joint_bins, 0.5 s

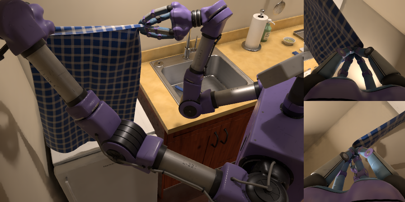R joints 56 -17 133 69 -154 -41, 575 -135 1474, 91 32 -24, -36 92 -13, 0, tips 0 -11 184, 12 3 181, -1 6 182, -12 -5 181. L joints 93 5 53 88 -126 -79, 801 149 1537, 55 -63 -55, 79 61 9, 0, tips 0 9 179, 9 -1 181, -2 -9 180, -14 -3 180. Camera 152 626 1935, 33 -64 -70, -89 -46 0

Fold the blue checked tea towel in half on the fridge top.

151 118 119 120 129 113 0 128 128 128 128 128 128 128 128 128 128 128 128 127 130 133 122 125 134 0 128 128 128 128 128 128 128 128 128 128 128 128
